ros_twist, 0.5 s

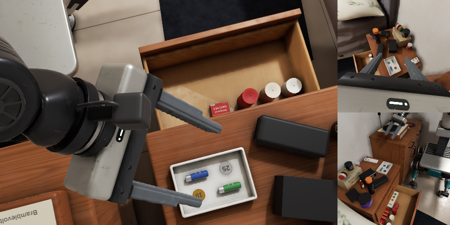R 454 -444 890, 59 -35 -73, -51 -86 0, 83. Camera 412 -449 1376, 4 15 -99, 97 -25 0

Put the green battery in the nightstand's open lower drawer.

twist: {linear: {x: 0.075, y: -0.040, z: -0.113}, angular: {x: -0.05, y: 0.08, z: -0.72}}
gripper: {position: 0.066}
